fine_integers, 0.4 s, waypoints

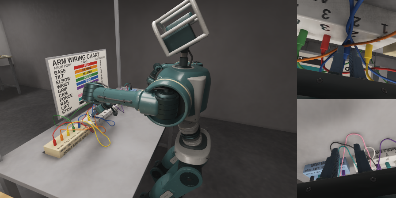R 337 -408 152, 34 0 -94, 0 100 0, 30. L 586 -34 80, 77 0 -64, 0 100 0, 13. Base. Camera -63 753 598, 30 -87 -39, -94 -33 3
33661,-40783,15222,39,27919,39,2988,58557,-3386,8020,-75,22678,-21,1268,0,0,0

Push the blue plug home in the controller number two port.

33706,-40761,15242,38,27920,34,2988,58575,-3394,7116,-84,22669,20,0,3,-8,-1
